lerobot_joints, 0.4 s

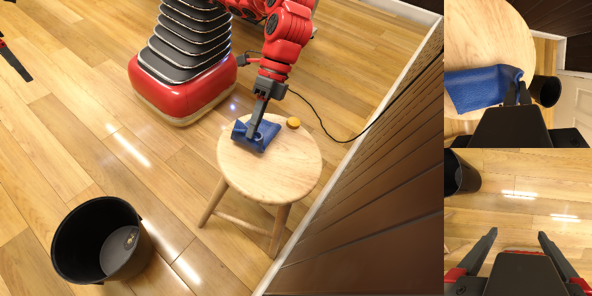R joints 3 29 -20 3 -2 -33 37, 639 99 554, 0 0 -100, 0 -100 0, 80. L joints 53 12 28 20 73 -32 42, 353 669 521, 50 15 -86, 86 8 51, 6. Torso joints 322. Camera 667 822 957, -44 -34 -83, -66 75 5
{"right_j1.pos": 2.7, "right_j2.pos": 28.8, "right_j3.pos": -20.1, "right_j4.pos": 3.3, "right_j5.pos": -2.3, "right_j6.pos": -33.5, "right_j7.pos": 37.0, "right_grip.pos": 100, "left_j1.pos": 52.5, "left_j2.pos": 11.6, "left_j3.pos": 28.2, "left_j4.pos": 20.2, "left_j5.pos": 73.2, "left_j6.pos": -31.8, "left_j7.pos": 42.1, "left_grip.pos": 7, "t1.pos": 322.2}

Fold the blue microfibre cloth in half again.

{"right_j1.pos": 2.8, "right_j2.pos": 28.8, "right_j3.pos": -20.1, "right_j4.pos": 3.3, "right_j5.pos": -2.3, "right_j6.pos": -33.5, "right_j7.pos": 36.9, "right_grip.pos": 100, "left_j1.pos": 71.2, "left_j2.pos": 9.3, "left_j3.pos": 24.9, "left_j4.pos": 20.8, "left_j5.pos": 88.9, "left_j6.pos": -29.3, "left_j7.pos": 29.1, "left_grip.pos": 0, "t1.pos": 322.2}
